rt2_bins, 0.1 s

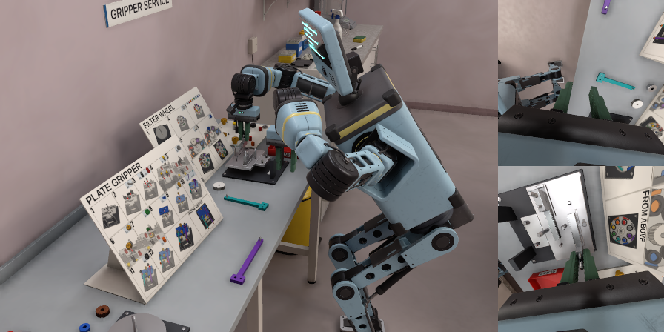R 520 -106 105, 0 0 -100, 97 -24 0, 11. L 351 270 172, -1 1 -100, 97 -24 -1, 32. Base. Camera 321 1596 828, 10 -89 -44, -99 -10 -1

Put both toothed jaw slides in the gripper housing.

0 128 128 126 128 128 128 255 128 128 128 128 128 128 180 128 128 128
